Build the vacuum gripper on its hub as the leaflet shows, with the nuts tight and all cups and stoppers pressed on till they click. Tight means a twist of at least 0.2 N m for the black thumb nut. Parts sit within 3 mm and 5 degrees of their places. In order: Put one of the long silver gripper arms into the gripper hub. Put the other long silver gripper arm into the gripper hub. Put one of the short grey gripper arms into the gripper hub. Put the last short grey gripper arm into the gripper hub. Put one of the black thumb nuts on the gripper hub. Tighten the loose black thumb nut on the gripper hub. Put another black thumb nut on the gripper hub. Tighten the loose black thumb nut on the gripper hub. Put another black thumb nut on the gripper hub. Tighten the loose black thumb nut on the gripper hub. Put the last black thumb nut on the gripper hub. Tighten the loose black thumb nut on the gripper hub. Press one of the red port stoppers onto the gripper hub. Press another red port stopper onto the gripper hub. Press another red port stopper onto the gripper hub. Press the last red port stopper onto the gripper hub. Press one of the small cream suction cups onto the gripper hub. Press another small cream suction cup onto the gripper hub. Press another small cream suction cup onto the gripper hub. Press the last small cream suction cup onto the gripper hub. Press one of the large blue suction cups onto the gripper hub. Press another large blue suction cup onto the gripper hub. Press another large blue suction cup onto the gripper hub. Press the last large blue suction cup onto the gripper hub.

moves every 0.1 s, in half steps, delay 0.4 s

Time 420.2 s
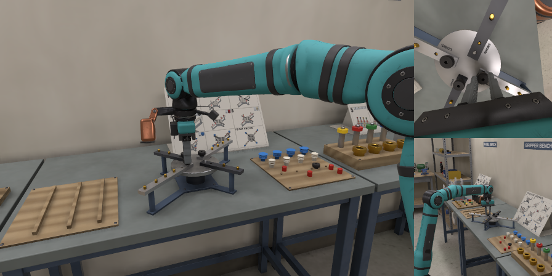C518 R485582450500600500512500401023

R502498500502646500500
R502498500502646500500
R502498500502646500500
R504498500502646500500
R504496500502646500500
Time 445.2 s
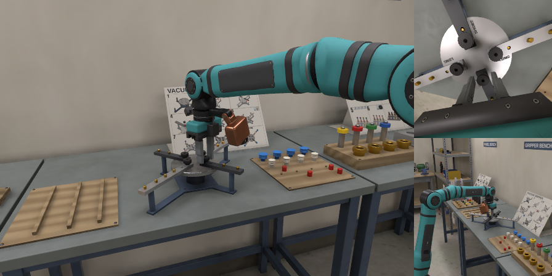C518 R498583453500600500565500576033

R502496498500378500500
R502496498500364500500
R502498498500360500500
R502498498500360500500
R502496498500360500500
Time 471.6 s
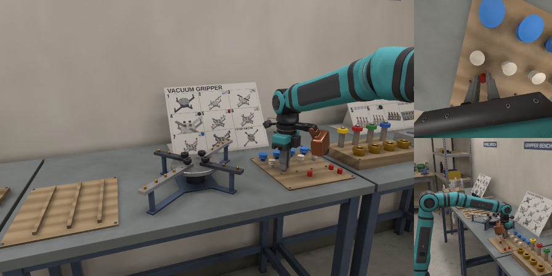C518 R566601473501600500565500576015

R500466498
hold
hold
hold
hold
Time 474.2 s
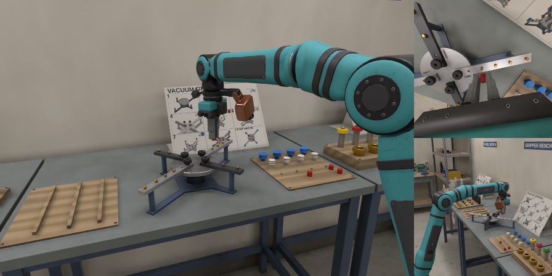C518 R505574480501600500554500584015

hold
hold
R504498500
hold
hold
R502496498
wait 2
R500508498
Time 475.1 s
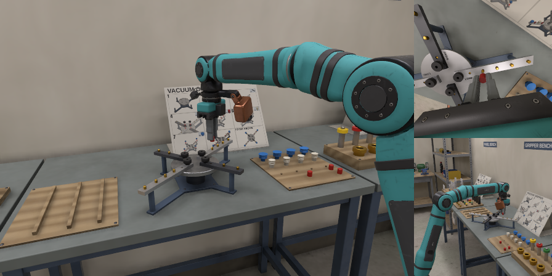C518 R505575480500600500553500585015

R500520498
R500528498
R502528498
R502524498
R502522500
R502522498
R502520498
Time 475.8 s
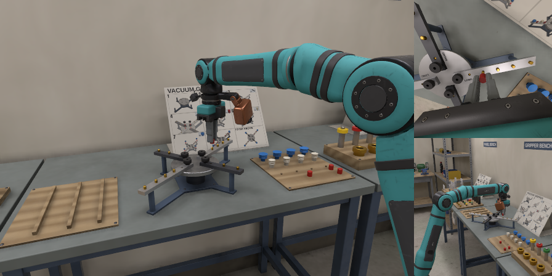C518 R504577480500600500553500585015

R502516498
hold
hold
hold
R502500498
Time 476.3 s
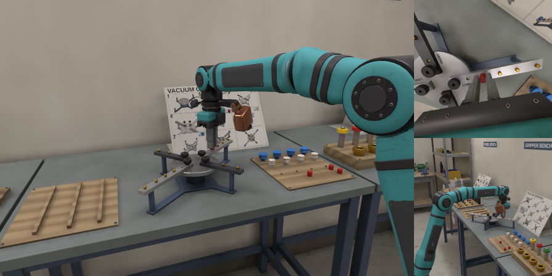C518 R504582480500600500553500585015

R502496498
R502494498
hold
hold
R502494498500500500515
R502494498500500500512
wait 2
R502496498
R502482498
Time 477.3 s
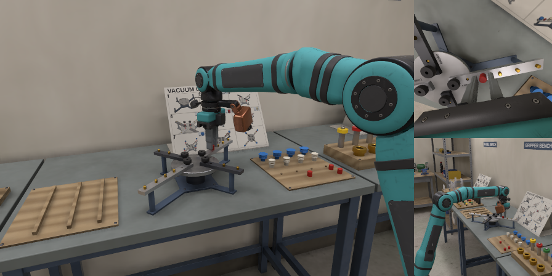C518 R504582481500600500553500585023

R504466498
R516452495
R535450490500502500500
R573462481500506500500
R612478471500508500503
R639492465500508500500
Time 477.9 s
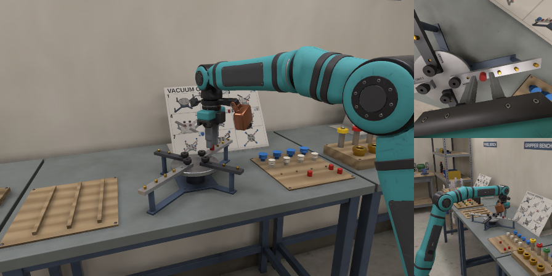C518 R504580480500600500553500585027

R651498462500508500496
R653502460500510500500
R653504460500510500500
R655504460500510498500
R653506460500510498500
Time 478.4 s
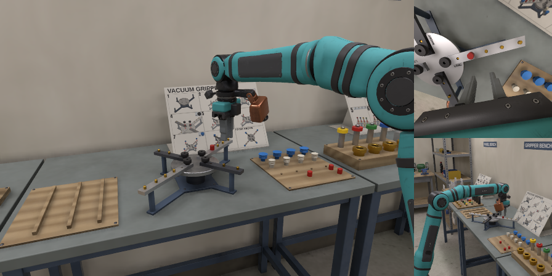C518 R517574478500600500556500583030

R653514462500510498500
R651522462500510498500
R643538463500510498500
R630552466500510498500
R600566472500508498500
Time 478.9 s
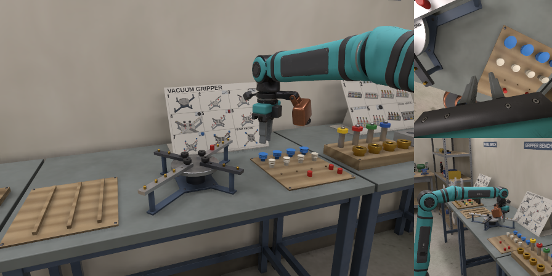C518 R551575470499600500562500579026

R571570481500508498500
R539564488
R518550493500504498500
R506530496
hold
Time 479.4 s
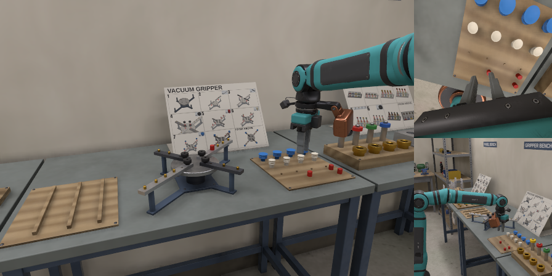C518 R579583463499600500567501574026

hold
hold
hold
hold
hold
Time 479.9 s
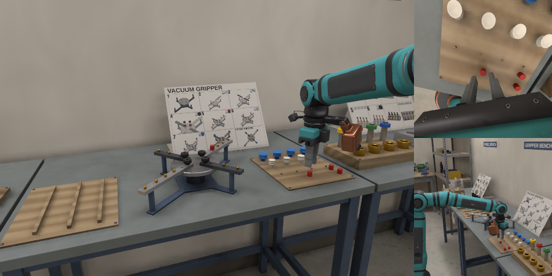C518 R584593462500600500569500572026

R498498498
hold
hold
R498498498
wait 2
R500512498500502500500
R500526498
R500536498
R500534498
R500526498
R500518498
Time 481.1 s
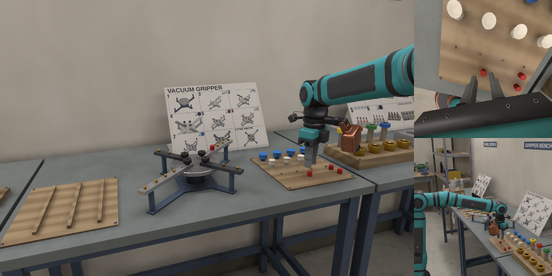C518 R584594462500600500569500572026

hold
hold
hold
R500498498500500500474
hold
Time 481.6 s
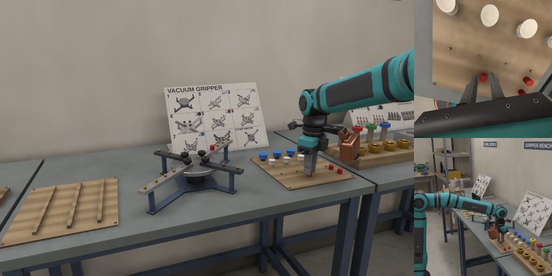C518 R584601462500600500570500572026

hold
hold
R500492498
R500482498
R500466498
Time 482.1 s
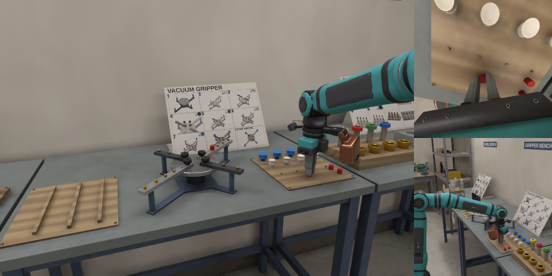C518 R584601462500600500570500572015

R500452498
R500452498
R500466498
hold
hold
hold
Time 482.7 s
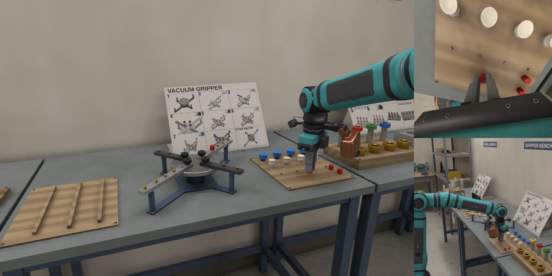C518 R584597462500600500570500572015

R492486501
R482474507500498500500
R461464518500496500500
R440458528500494500500
R415456543500492500500
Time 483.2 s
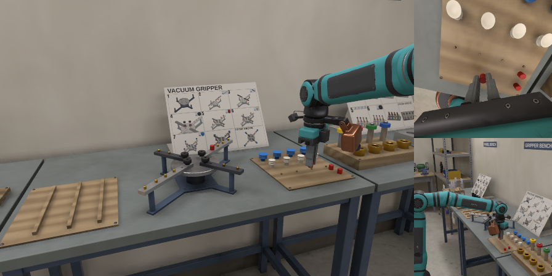C518 R584593462500600500570500572015

R394456553500492500500
R378460560500492500500
R370464564500492502500
R368466564502492502500
R368468564502492502500
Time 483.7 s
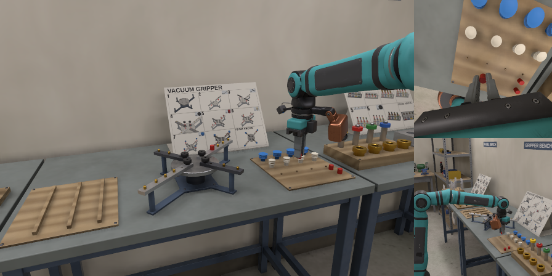C518 R574586468501600500567500574015

R368470564502492502500
R368470566500492502500
R372472564500494502500
R376474562500494502500
R390478555502494502500
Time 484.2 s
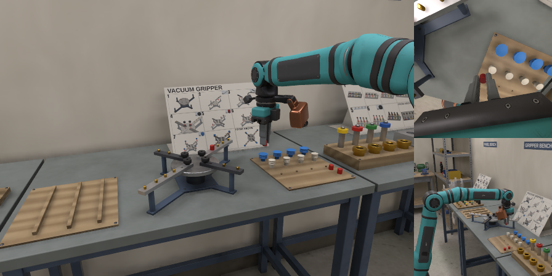C518 R547579481501600500563500578015

R407484544502494502500
R436494530502494502500
R461504518500496500500
R481506509
hold
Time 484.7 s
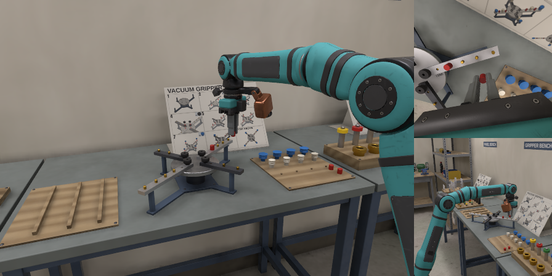C518 R522574493500600500559500581015

hold
hold
hold
hold
R504498498
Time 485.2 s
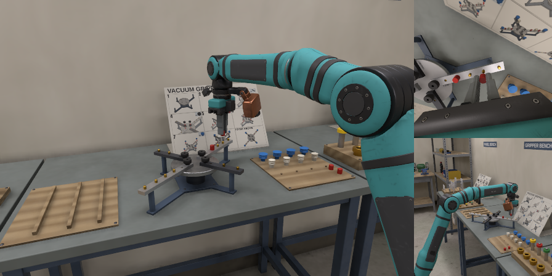C518 R514575496500600500557500582015

hold
R504496498
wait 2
R502508500
R502520500
R502528500
R502528500
R502524498
